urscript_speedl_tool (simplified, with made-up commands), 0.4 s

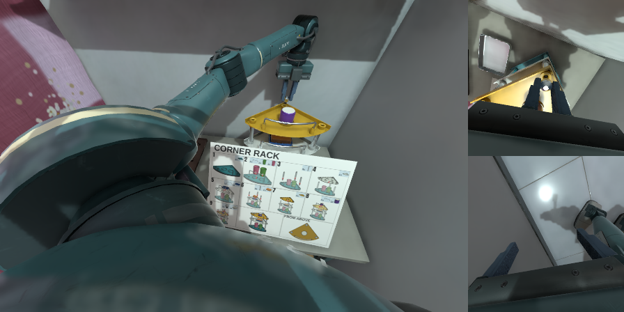R 236 945 -374, 3 100 -1, -94 3 34, 110. L 206 283 594, 0 100 0, 100 0 -3, 20. Base. Head 52 46. Camera 1389, 0 72 70, 100 0 0

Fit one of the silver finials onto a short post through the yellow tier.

right: speedl(in_tool([0.000, 0.000, 0.000, 0.00, 0.00, 0.00]), a=5)
right: rq_move(0)
left: speedl(in_tool([0.000, -0.001, 0.003, 0.00, 0.00, 0.00]), a=5)
left: rq_move(255)
set_base([0.000, 0.000, 0.000])
set_head([0.00, 0.00])
